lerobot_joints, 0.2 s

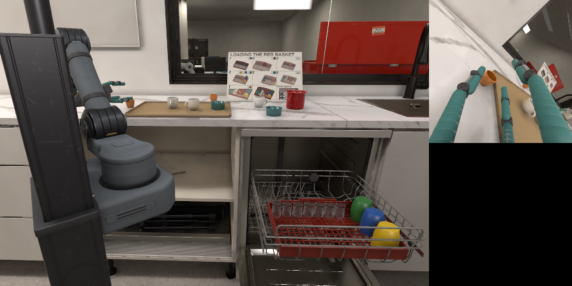R joints -96 -1 31 121 -139 89 -142, 249 640 779, 82 56 -6, 5 3 100, 72. Torso joints 590. Base. Camera -113 -624 958, 55 77 -33, 81 -58 0
{"j1.pos": -95.7, "j2.pos": -1.3, "j3.pos": 31.5, "j4.pos": 120.6, "j5.pos": -138.9, "j6.pos": 88.5, "j7.pos": -141.5, "grip.pos": 56, "t1.pos": 590.4, "forward.pos": 0.0, "left.pos": 0.0, "turn_left.pos": 0.0}

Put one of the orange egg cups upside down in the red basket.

{"j1.pos": -93.9, "j2.pos": -1.2, "j3.pos": 34.2, "j4.pos": 118.6, "j5.pos": -140.3, "j6.pos": 87.2, "j7.pos": -139.8, "grip.pos": 53, "t1.pos": 590.4, "forward.pos": 0.0, "left.pos": 0.0, "turn_left.pos": 0.0}
